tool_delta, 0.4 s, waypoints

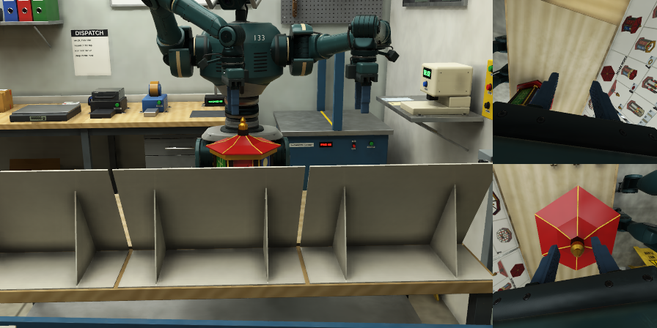R -42 282 1568, 0 100 -1, -21 1 98, 50. L 307 256 1437, 0 100 1, 6 1 -100, 51. Base. Camera 597, 0 28 96, 100 1 0

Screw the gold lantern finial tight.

R660518480500500494500 L500500500 B500500500
